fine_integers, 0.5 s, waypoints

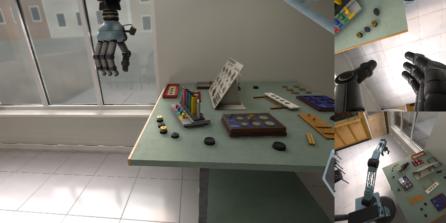R 810 -413 326, 1 3 -100, 17 98 3, 72, tips 0 -49 176, 30 46 178, 0 46 178, -30 46 178. Base. Camera 396 280 441, 27 -89 -38, -96 -27 -5
81001,-41271,32644,2741,31265,438,7174,0,-4870,17560,3034,4630,17819,0,4634,17824,-3034,4634,17839,0,0,0

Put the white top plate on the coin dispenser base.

81052,-41144,32654,2751,31263,388,7261,0,-4954,17556,3034,4576,17823,0,4580,17827,-3034,4630,17843,-4889,330,-1325
